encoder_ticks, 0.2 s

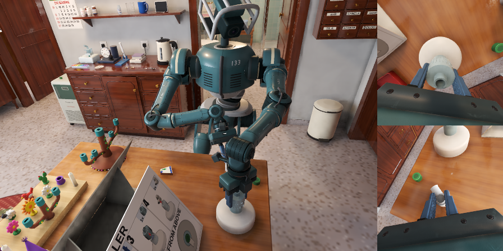R joints 54 16 -80 118 -160 85 62, 412 70 64, 59 33 -74, 49 -87 0, 20. L joints 85 3 -77 30 -103 91 -109, 639 118 100, 0 0 -100, -71 70 0, 51. Torso joints 354. Base. Camera 1144 131 723, -80 -25 -55, -25 97 -7
2661,2226,1137,3385,228,3010,2756,20,3012,2087,1167,2384,871,3087,804,51,354,0,0,2048

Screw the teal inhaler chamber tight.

2661,2226,1137,3386,229,3010,2756,0,3008,2089,1153,2393,885,3077,498,41,354,0,0,2048
